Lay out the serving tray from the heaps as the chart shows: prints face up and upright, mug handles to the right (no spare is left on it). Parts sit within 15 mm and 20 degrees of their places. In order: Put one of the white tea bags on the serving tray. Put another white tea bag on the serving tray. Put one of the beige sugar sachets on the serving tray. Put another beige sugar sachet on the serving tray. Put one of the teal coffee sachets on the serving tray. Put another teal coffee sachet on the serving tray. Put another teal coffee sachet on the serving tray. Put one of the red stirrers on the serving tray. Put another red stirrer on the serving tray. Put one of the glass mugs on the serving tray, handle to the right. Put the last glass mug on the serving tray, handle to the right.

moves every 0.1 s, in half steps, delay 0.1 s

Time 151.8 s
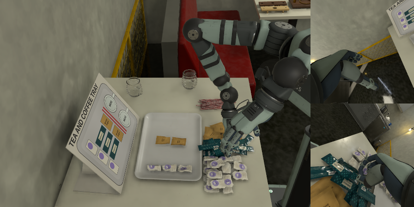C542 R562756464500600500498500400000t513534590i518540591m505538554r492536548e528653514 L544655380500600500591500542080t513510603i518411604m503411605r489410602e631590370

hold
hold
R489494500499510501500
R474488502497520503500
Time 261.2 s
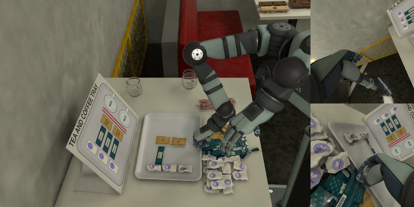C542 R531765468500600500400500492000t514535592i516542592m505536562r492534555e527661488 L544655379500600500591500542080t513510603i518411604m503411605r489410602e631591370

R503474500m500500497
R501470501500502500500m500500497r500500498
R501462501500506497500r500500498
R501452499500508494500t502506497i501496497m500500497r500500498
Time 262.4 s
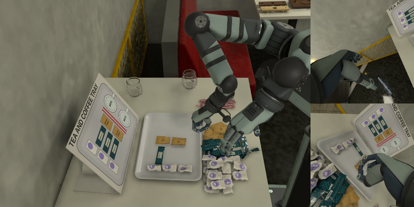C542 R531738468510599500401510505000t514536591i520542591m505537554r492535549e529637495 L544655380500600500591500542080t513510603i518411604m503411605r489410602e631590370

R501496501i497496497
hold
Ri499495497
Rt502508496i502493496r500500499
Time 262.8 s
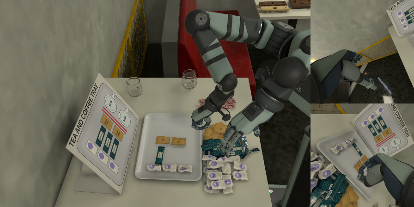C542 R531737468511599499401511506000t513536591i516543592m505537554r492536548e529636496 L544655380500600500591500542080t513510603i518411604m503411605r489410602e631590370

Rm500500499
Rt502507496
Ri499494497
hold
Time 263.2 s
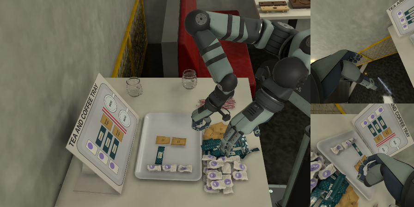C542 R531737468511599499401511506000t513536591i518543592m505537553r492536547e529636496 L544655379500600500591500542080t513510603i518411604m503411605r489410602e631590370

hold
Rt502506497i499495497m500500501
Rr500500501
hold
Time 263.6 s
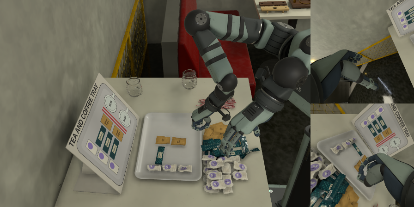C542 R531737468511599499401511506000t513536591i517543592m505537553r492536547e529636496 L544655379500600500591500542080t513510603i518411604m503411605r489410602e631590370

hold
hold
hold
hold
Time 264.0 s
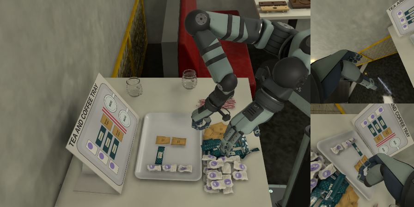C542 R531737468511599499401511506000t513536591i516543592m505537554r492536548e529636496 L544655379500600500591500542080t513510603i518411604m503411605r489410602e631590370

hold
hold
hold
hold
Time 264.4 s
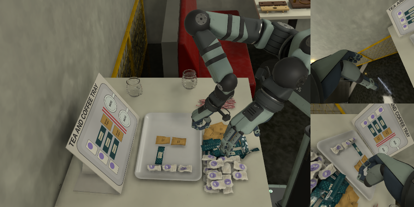C542 R531737468511599499401511506000t513536591i516543592m505537554r492536548e529636496 L544655379500600500591500542080t513510603i518411604m503411605r489410602e631590370

hold
hold
hold
hold
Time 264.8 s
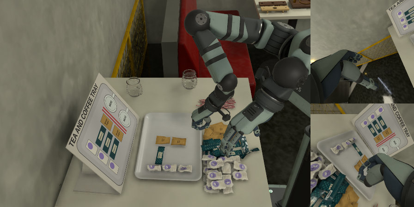C542 R531737468511599499401511506000t513536591i516543592m505537554r492536548e529636496 L544655379500600500591500542080t513510603i518411604m503411605r489410602e631590370

hold
hold
hold
hold
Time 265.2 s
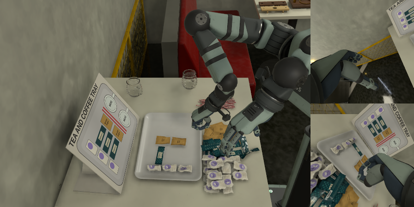C542 R531737468511599499401511506000t513536591i516543592m505537554r492536548e529636496 L544655379500600500591500542080t513510603i518411604m503411605r489410602e631590370

hold
hold
hold
hold
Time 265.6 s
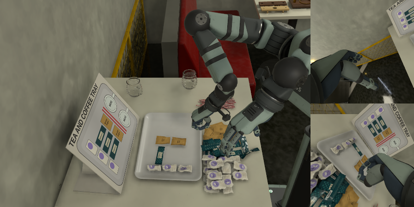C542 R531737468511599499401511506000t513536591i516543592m505537554r492536548e529636496 L544655379500600500591500542080t513510603i518411604m503411605r489410602e631590370

hold
hold
hold
hold
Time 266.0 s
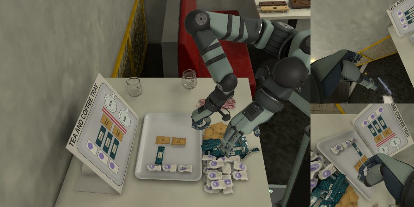C542 R531737468511599499401511506000t513536591i516543592m505537554r492536548e529636496 L544655379500600500591500542080t513510603i518411604m503411605r489410602e631590370

hold
hold
hold
hold
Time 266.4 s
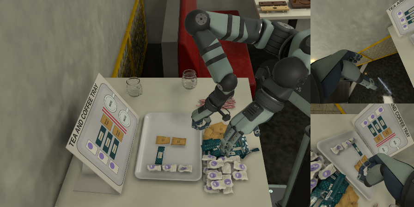C542 R531737468511599499401511506000t513536591i516543592m505537554r492536548e529636496 L544655379500600500591500542080t513510603i518411604m503411605r489410602e631590370

hold
hold
hold
hold
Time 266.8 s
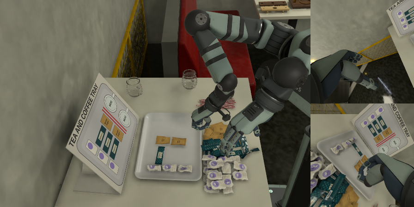C542 R531737468511599499401511506000t513536591i516543592m505537554r492536548e529636496 L544655379500600500591500542080t513510603i518411604m503411605r489410602e631590370

hold
hold
hold
hold
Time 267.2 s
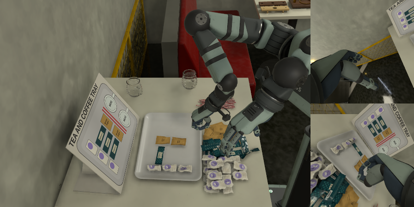C542 R531737468511599499401511506000t513536591i516543592m505537554r492536548e529636496 L544655379500600500591500542080t513510603i518411604m503411605r489410602e631590370

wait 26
Rt502503500i500498501
Rt501493508i497513511m500500502r500499501
Rt499473514i496533514m500499504r500499503
Rt499461512i497543509m500498505r500499505
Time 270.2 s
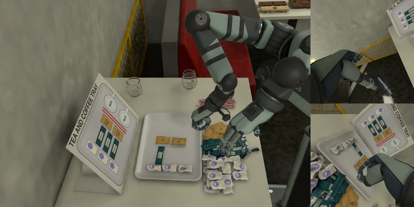C542 R531737468511599499401511506000t514533595i514549599m505537555r492535549e529636496 L544655379500600500591500542080t513510603i518411604m503411605r489410602e631590370

Rt498463506i500532502m500499506r500499505
Rt500476499i501515498m500500505r500499504
Rt501487497i501506498r500499503
Ri500503499
